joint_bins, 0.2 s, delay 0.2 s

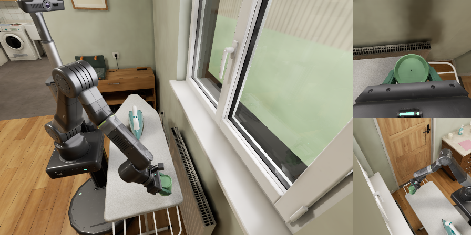R joints -47 45 85 56 31 93, 411 470 975, 0 63 -77, 100 0 0, 66. Torso joints 542. Camera 812 383 1704, -76 22 -62, 25 97 4

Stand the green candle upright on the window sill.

124 124 127 121 128 140 130 128
